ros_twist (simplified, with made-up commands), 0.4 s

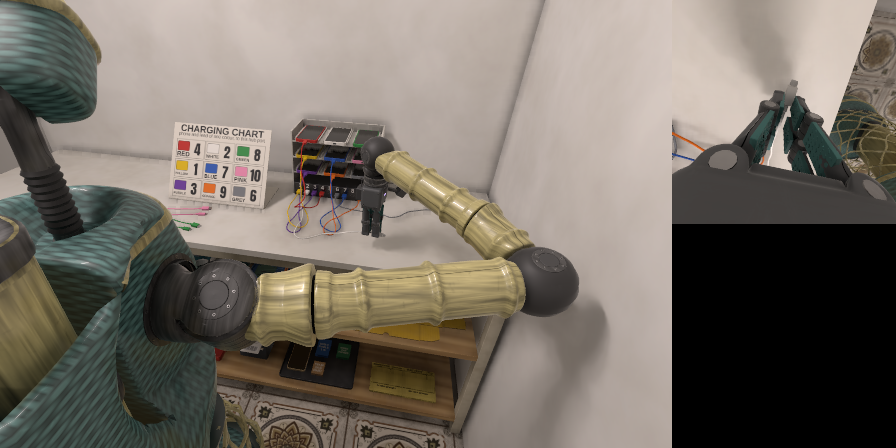R 550 -441 824, 0 -1 -100, -98 21 0, 11. Base. Camera -329 -453 1392, 84 11 -54, 15 -99 3

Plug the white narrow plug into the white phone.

twist: {linear: {x: 0.035, y: 0.062, z: 0.190}, angular: {x: 0.00, y: 0.00, z: 0.88}}
gripper: {position: 0.002}
cmd_vel: {linear: {x: 0.000, y: 0.000}, angular: {z: 0.000}}
